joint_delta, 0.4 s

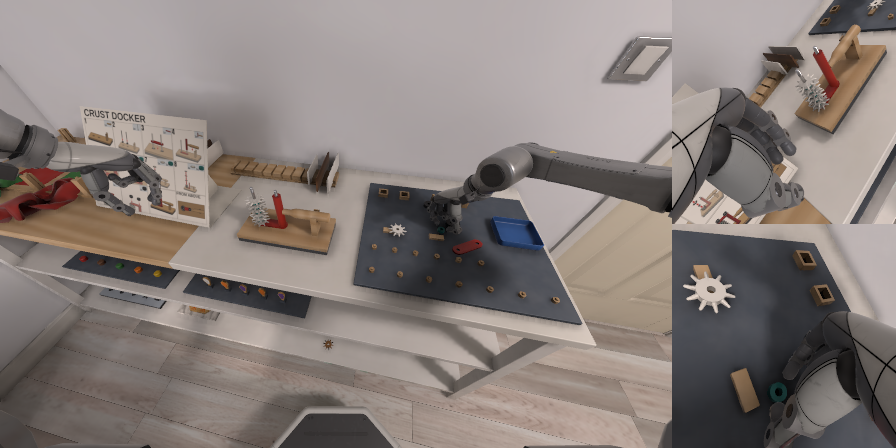R joints 66 73 -75 92 -92 53 -172, 612 -308 25, -21 -10 -97, 87 43 -24, 16, tips 16 28 122, 18 73 123, 7 47 81, -11 44 71. L joints 117 107 -126 107 -55 43 145, 511 406 204, 0 0 -100, -78 62 0, 30, tips 15 -28 135, 26 -74 136, 7 -74 135, -11 -44 71. Torso joints 630. Base. Head 0 46. Camera 135 1 530, 70 0 -72, 0 -100 0

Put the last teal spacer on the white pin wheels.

R497495491497495488502499t500500500i500500500m500500500r500500501 L498499498501500496498499t500500500r500500500 T502 B500500500 E500500
